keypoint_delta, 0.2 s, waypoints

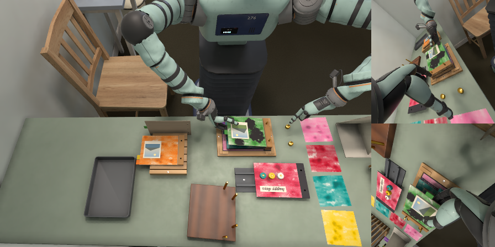R 141 804 388, 95 9 -30, -10 99 -4, 25, tips 13 21 104, 20 59 105, 5 58 105. L 384 761 396, 0 100 1, 94 0 34, 60, tips 13 10 103, 13 -89 104, 5 -36 63. Base. Camera 883, -5 89 45, 100 5 0

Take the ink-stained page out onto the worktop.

R500502500497517499501484500t500508500i500492500m500489500 L499500499505500502497501499t500500500i501500500m500500500 B500500500
